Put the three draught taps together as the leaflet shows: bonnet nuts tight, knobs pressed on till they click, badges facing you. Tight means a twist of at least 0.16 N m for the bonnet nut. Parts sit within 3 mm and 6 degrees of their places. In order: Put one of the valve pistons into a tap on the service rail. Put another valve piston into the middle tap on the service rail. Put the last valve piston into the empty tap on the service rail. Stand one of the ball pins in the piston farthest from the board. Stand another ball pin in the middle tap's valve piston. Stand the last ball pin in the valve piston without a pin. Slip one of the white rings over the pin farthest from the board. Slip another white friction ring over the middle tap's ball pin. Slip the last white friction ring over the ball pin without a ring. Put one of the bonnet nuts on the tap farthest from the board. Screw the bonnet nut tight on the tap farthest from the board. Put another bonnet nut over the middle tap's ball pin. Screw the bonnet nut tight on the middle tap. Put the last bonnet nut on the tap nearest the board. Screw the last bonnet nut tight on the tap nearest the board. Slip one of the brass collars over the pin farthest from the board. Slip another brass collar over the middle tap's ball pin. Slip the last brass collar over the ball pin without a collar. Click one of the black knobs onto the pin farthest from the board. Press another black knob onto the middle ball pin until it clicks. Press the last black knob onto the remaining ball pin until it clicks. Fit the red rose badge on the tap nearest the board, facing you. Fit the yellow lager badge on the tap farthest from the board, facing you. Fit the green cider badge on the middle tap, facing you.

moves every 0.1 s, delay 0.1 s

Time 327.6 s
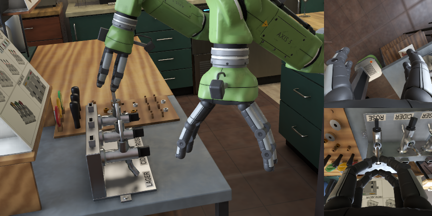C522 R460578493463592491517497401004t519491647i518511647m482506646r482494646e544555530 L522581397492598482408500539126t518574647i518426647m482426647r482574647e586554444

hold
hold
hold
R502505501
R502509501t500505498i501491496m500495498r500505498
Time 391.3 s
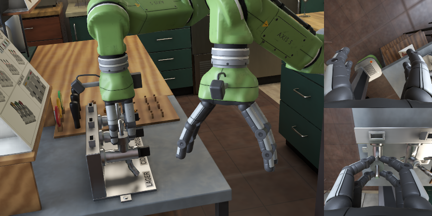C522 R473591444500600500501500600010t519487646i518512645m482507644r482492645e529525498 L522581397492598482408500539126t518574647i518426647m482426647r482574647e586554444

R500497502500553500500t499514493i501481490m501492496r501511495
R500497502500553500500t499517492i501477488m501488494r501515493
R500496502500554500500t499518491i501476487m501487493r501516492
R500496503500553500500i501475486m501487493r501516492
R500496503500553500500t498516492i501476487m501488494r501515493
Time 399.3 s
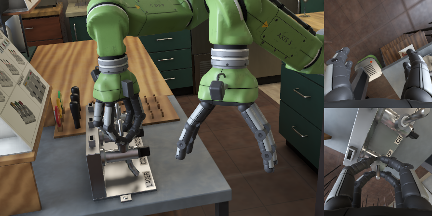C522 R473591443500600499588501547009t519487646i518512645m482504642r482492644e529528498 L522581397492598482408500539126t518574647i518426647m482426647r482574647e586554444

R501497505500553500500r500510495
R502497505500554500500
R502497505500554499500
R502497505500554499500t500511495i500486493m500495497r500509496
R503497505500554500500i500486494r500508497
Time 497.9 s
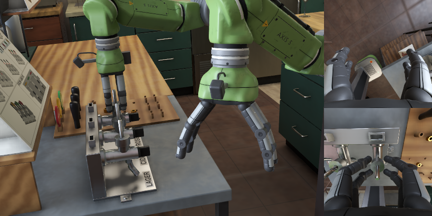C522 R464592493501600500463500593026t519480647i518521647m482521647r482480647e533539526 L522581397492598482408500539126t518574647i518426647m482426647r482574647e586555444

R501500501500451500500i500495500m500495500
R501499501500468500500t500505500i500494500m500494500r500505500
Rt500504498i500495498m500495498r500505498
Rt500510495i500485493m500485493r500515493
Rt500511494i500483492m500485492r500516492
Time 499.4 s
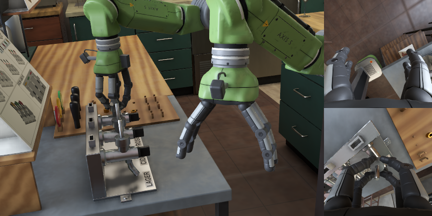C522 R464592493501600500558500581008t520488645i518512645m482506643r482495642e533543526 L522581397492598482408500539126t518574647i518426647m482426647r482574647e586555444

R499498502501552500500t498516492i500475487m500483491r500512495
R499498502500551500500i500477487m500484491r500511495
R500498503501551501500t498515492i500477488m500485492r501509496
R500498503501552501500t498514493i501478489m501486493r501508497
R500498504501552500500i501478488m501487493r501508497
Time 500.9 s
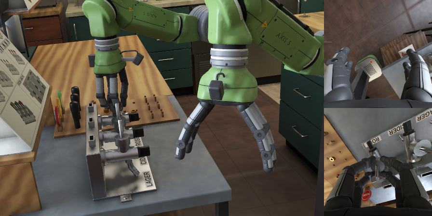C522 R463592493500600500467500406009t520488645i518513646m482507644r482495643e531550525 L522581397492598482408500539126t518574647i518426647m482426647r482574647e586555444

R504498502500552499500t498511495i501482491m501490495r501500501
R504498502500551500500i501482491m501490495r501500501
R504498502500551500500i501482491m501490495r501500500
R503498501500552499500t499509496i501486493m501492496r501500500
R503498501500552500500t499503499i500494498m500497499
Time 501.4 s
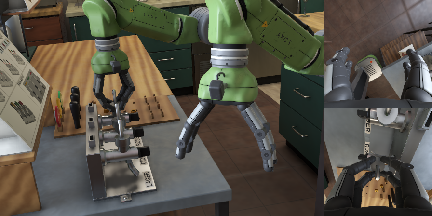C522 R463592493500600501401500485009t520488645i518513646m482507644r482495643e531551525 L522581397492598482408500539126t518574647i518426647m482426647r482574647e586555444

R503498501499549500500t500499500i500501500m500501500
R503498501499531500500i500501500m500501500r500499500
R502498500500511500500t500499500i500501500m500501500r500498500
R502499500500502500500t500498499i500501499m500502499r500497500
Rt499495500i500504500m500506500r500492501
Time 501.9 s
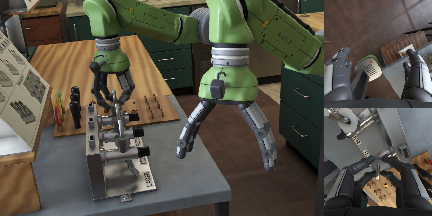C522 R464592494500600500405500533016t520485646i518516646m482510644r482494643e531552525 L522581397492598482408500539126t518574647i518426647m482426647r482574647e586555444

R501499500t499493500i500506500m500510501r500485502
Ri500506500m500508502r500483503
Rt499498501i500502501m500505502r500485503
Rr500496502
Rr500501501
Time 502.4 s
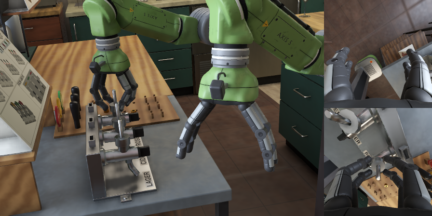C522 R464592493500600500405500532028t519479647i518522647m482520646r482475647e531552525 L522581397492598482408500539126t518574647i518426647m482426647r482574647e586555444

Ri500499500m500501500r500504500
hold
R501499501500492500500
R501499501500472500500
R502499501500455500500
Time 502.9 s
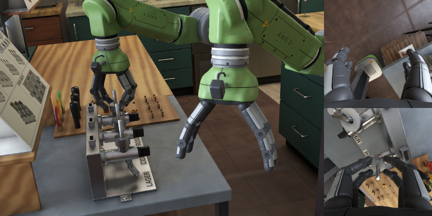C522 R464592493500600500402500522027t518479647i518521647m482521646r482479647e531551525 L522581397492598482408500539126t518574647i518426647m482426647r482574647e586555444

R502500501500449500500
R501499501500449500500
R501499501500449500500
R501499501500449500500
R501499501500448500500
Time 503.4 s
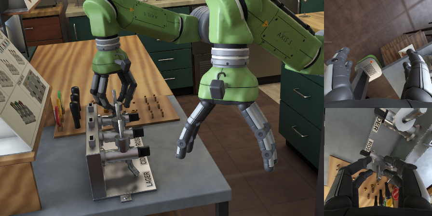C522 R464592493500600500426500432027t518479647i518521647m482521646r482479647e531551525 L522581397492598482408500539126t518574647i518426647m482426647r482574647e586555444

R501500501500448500500
R501500501499449500500
R501499501500449500500
R501499501500449500500
R501499500500449500500
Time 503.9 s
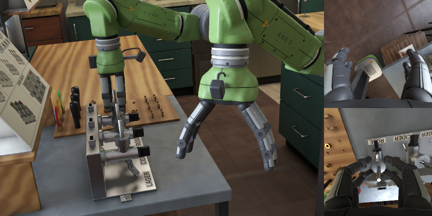C522 R464592493500600500525500403027t518479647i518521647m482521646r482479647e531549525 L522581397492598482408500539126t518574647i518426647m482426647r482574647e586555444

R501499501500449500500
R501499501500449500500
R501499501500448500500
R502500501500448500500
R501499501500449500500
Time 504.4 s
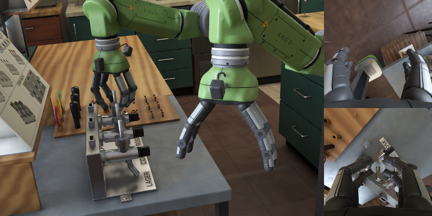C522 R464592493500600500595500468027t518479647i518521647m482521646r482479647e532547525 L522581397492598482408500539126t518574647i518426647m482426647r482574647e586555444

R501499501500449500500
R501500501500449500500
R501499501499449500500
R501499501499449500500
R501500501500448500500
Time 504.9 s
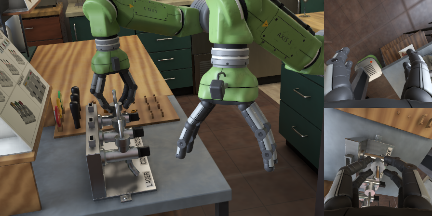C522 R464592493501600500580500561027t518479647i518521647m482521646r482479647e532544526 L522581397492598482408500539126t518574647i518426647m482426647r482574647e586555444

R501499501500448500500
R501499501499449501500
R502500501499449500500
R501499501500449500500
R501499501500449500500
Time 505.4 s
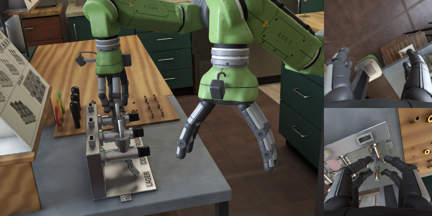C522 R464592493501600500493500600027t518479647i518521647m482521646r482479647e533540526 L522581397492598482408500539126t518574647i518426647m482426647r482574647e586555444

R501499501500449500500t500505500i500495500m500496501r500505500
R501499500499449500500i500494500r500506500
R501499501499457500500t500506500i500494500m500495500r500506500
R501499501500477501500t500502499i500497499m500497499r500503499
R501500501500493500500t500511495i500483493m500483493r500516493
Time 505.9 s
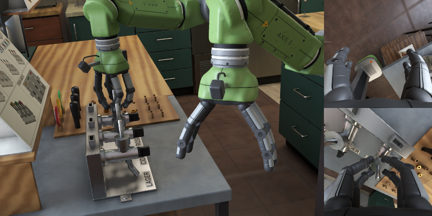C522 R464592493500600500425500566016t519484647i518516647m482516647r482485647e533537526 L522581397492598482408500539126t518574647i518426647m482426647r482574647e586555444

R501500501500499500500t500520490i500472485m500472485r500527485
Rt500516493i500479490m500479490r500519491
R501498501500508500500t499517492i500477488r500518491
R501498501500527500500t498513494m500482491r500520490
R501498501500543500500t498511495i500479490m500484492r500518491
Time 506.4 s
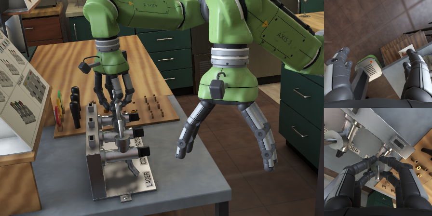C522 R464592493501600500437500578004t520492644i518511645m482507643r482492644e533538526 L522581397492598482408500539126t518574647i518426647m482426647r482574647e586555444

R501498501500549501500i500480491m500485493r500517492
R501498501500550501500r500518492
R501498501500549500500m500485493
R501498501500549500500t498510496i500482492m500487494r500516493
R501498501500549501500t498505499i500486494m500490496r500513495
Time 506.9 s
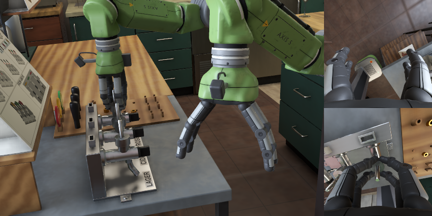C522 R464592493501600500525500597000t520494643i518510645m482506644r482491645e533541526 L522581397492598482408500539126t518574647i518426647m482426647r482574647e586555444

R501498501500549501500t498502500i500490496m500494498r500509497
R500499501500549500500t498500500i500493497m500497499r500506498
R500499502500550500500t498499500i500496498m500499500r500503499
R501499502501550500500t498499500i500497499m500499500r500502499
R501499502501549500500t498499501i500498500m500501501r500501500
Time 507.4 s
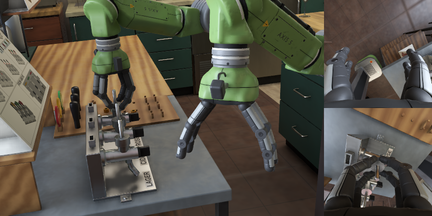C522 R464592493500600500593500536004t520491645i518510646m482508645r482490646e532545526 L522581397492598482408500539126t518574647i518426647m482426647r482574647e586555444

R500499502500549500500t498499501i500499500r500501500
R501500502500549500500t499498500i500500499m500501500r500499500
R501500503500549500500t499498500i500500499m500501500
R501500503500549500500m500501500
R501500503500549500500t499499501m500501500
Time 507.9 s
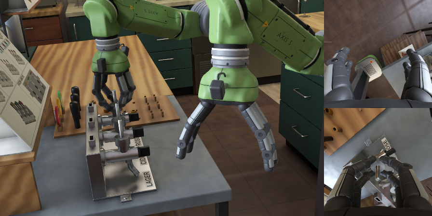C522 R464592493500600500584500446008t519489646i518512646m482511646r482489646e532547525 L522581397492598482408500539126t518574647i518426647m482426647r482574647e586555444

R502500502500549499500i500499500m500501500r500499500
R502500502500550499500t499496501i500503501m500504501r500496501
R502500502500542500500t499493501i500507501m500508501r500492501
R502500502500522500500t500492500i500508500m500509501r500491501
Ri500507500m500507500r500493500
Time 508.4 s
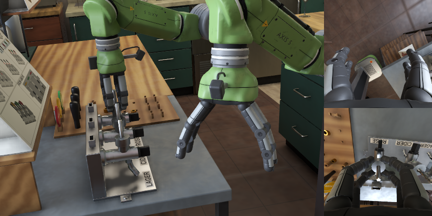C522 R464592493500600500524500403021t518482647i518518647m482518647r482482647e532549525 L522581397492598482408500539126t518574647i518426647m482426647r482574647e586555444

Rr500497500
Rt500499500i500501500
R501499500500492500500
R501499501500471500500m500499500
R502499501500454500500m500499500
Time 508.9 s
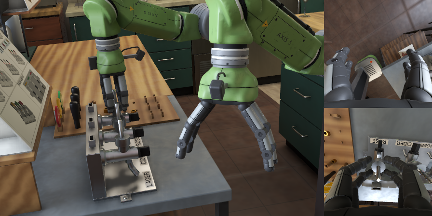C522 R464592493500600500542500409027t519479647i518521647m482521647r482479647e531548525 L522581397492598482408500539126t518574647i518426647m482426647r482574647e586555444

R502499501500449500500
R501499501500448500500
R501500501500448500500
R501499501500448500500
R501499500500448500500
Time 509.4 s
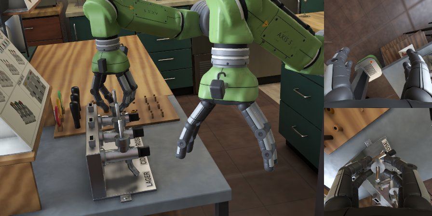C522 R464592493500600500599500486027t519479647i518521647m482521647r482479647e532546525 L522581397492598482408500539126t518574647i518426647m482426647r482574647e586555444

R501500501499448500500
R501499501499448500500
R501499501500448500500
R501500501500448501500
R501499501499448500500
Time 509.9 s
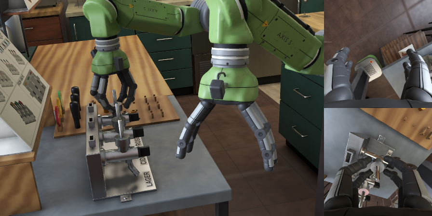C522 R464592493500600500566500575027t519479647i518521647m482521647r482479647e533543526 L522581397492598482408500539126t518574647i518426647m482426647r482574647e586555444

R501499501500448500500
R501499501500448500500t500505500i500495500m500496500r500505500
R501500501500448500500i500494500m500495500
R501499501499456500500t500505500i500494500m500495500r500505500
R502499501499477500500t500504500i500495500m500495500r500505500
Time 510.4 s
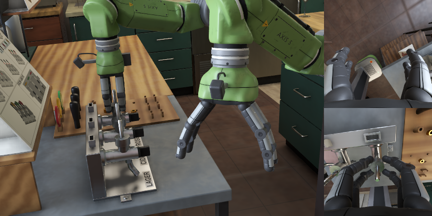C522 R464592493501600500477500597016t519484647i518516647m482516647r482483647e533539526 L522581397492598482408500539126t518574647i518426647m482426647r482574647e586555444

Rt500510497i500486495m500487495r500514495
Rt500518491i500473486m500475487r500526486
R501500501500500500500i500476487m500480489r500522488
R501499501500507500500t499516492i500475487m500483491r500519490
R501498500500526501500t498516492i500473485m500481490r500521489
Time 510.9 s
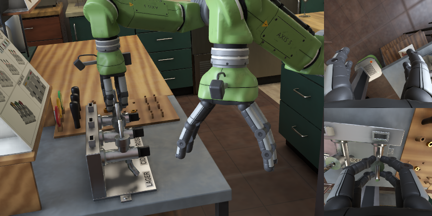C522 R464593493501600500476500597008t520489645i518512646m482506642r482493643e533540526 L522581397492598482408500539126t518574647i518426647m482426647r482574647e586555444

R501498500500542501500t498517491m500481489r500521488
R500498501500547500500t498518490i500470483m500479488r500523486
R500498501500548500500t498521488i500467479m500476484r500527483
R500498501500548500500t498523486i500464476m500472481r500530480
R500498501500540500500t498525485i500462474m500471479r500532478
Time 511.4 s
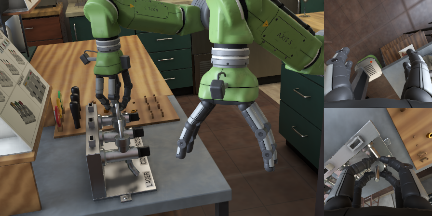C522 R464593493501600500558500582006t520490644i518512645m482505642r482493643e533543526 L522581397492598482408500539126t518574647i518426647m482426647r482574647e586555444

R500498502501521501500m500471480
R499497502501506501500t498524486i500463475
Rr500528480
hold
R499497502500503501500
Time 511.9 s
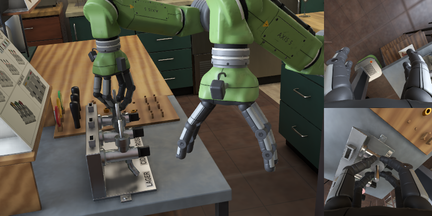C522 R464593493501600500572499569005t521490644i518511645m482505642r482496643e533543526 L522581397492598482408500539126t518574647i518426647m482426647r482574647e586555444

R499497502500511501500
R499497502500518501500
R499497502500521501500m500470479r500525482
R499498502500522501500m500470479r500520485
R498498502500522500500t497523486i500467477m500471481r500522483
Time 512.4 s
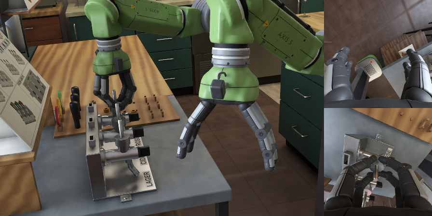C522 R465592493500600500589500545000t522500640i518506644m482506642r482500641e533545526 L523581397492598482408500539126t518574647i518426647m482426647r482574647e586555444

R496499501501520500500t497508495i500473482m500475485r500519487
R495499501501515500500t496505497i500479487m500479489r500514491
R495499502500510500500t496504498i500482488m500480490r500510493
R495500502500508501500t497490506i500506502m500502503r500487506
R496499502500508501500t497494504i500496499m500496499r500495504
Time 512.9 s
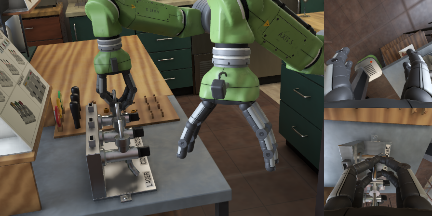C522 R465592493501600500597499523000t522499640i518507644m482512645r482503639e532545526 L523581397492598482408500539126t518574647i518426647m482426647r482574647e585555444

R496500502500507500500t497500501i500484493m500483493r500503500
R496500502500509500500t497506498i500476488m500475488r500510495
R496500502500515500500t497504499i500481490m500478490r500504497
R496500502500519500500t497502501i500487494m500482493r500499500
R496500502500520500500t497499502i500491496m500486495r500494503
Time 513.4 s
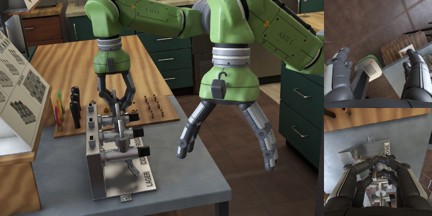C522 R465592493501600500600499498000t521497642i518507646m482515647r482506639e532546525 L522581397492598482408500539126t518574647i518426647m482426647r482574647e585555444

R496500502500521501500t498498502i500492497m500488496r500494504
R496501503500521501500t498498502i500494498m500490497r500492506
R496501503500521500500t499497501i500497499m500491497r500490506
R496501503501521500500i500499500m500491497r500488507
R496501503501521500500t499498501m500492497
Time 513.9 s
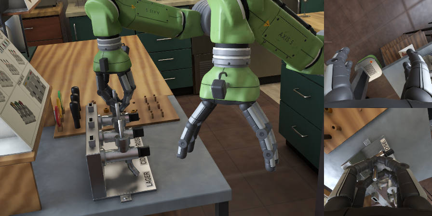C522 R465592493501600500591499459000t519493645i518505645m482518648r482509638e532547525 L523581397492598482408500539126t518574647i518426647m482426647r482574647e585555444

R497501504500521500500t499498501i500500501r500486508
R497501504500521501500i500503501m500492498r500482508
R498502504501521500500i500503500r500482508
R499502504501521500500
R499502504500521500500i500499500r500484508
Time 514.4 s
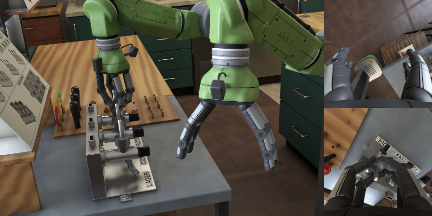C522 R465592492501600500568500427003t519488647i518507646m482518648r482509637e532547525 L522581397492598482408500539126t518574647i518426647m482426647r482574647e585555444

R498501504500518500500r500485509
hold
Rr500485509
R500502505
hold
R500502505501504500500
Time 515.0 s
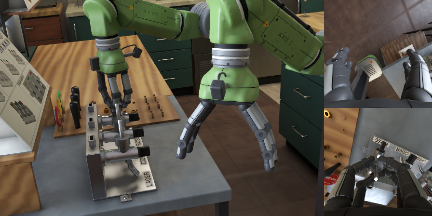C522 R464592492501600500556499417007t519486648i518509647m482519649r482509638e531548525 L522581397492598482408500539126t518574647i518426647m482426647r482574647e586555444

R500502505501512500500
R500502505500518501500
R500502505500521500500
R500502505500522500500
R499502506501521500500
